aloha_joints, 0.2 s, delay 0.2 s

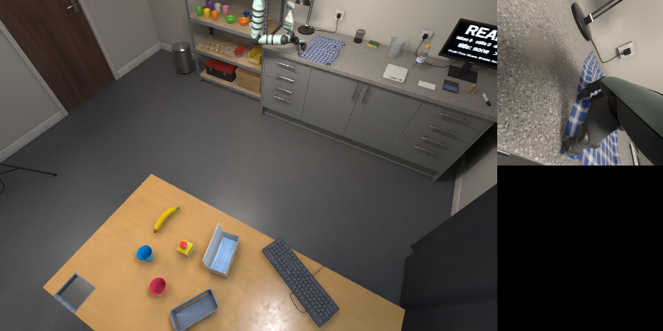R joints -12 -12 118 -57 -54 -19, 312 231 76, 44 0 -90, 9 99 4, 57, tips 15 -3 125, 25 96 125, 5 43 74, -11 40 66, -27 38 60. Torso joints 401. Base. Camera 1042 -2018 1442, -30 51 -80, 87 50 0
[-0.216, -0.216, 2.061, -0.999, -0.938, -0.331, 0.60, 0.015, -0.003, 0.125, 0.025, 0.096, 0.125, 0.005, 0.043, 0.074, -0.011, 0.040, 0.066, -0.027, 0.038, 0.060, 0.401, 0.000, 0.000, 0.000]

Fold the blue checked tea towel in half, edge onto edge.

[-0.230, -0.205, 2.038, -0.930, -0.941, -0.358, 0.39, 0.015, 0.011, 0.126, 0.024, 0.080, 0.127, 0.005, 0.043, 0.072, -0.011, 0.040, 0.063, -0.027, 0.038, 0.058, 0.401, 0.000, 0.000, 0.000]
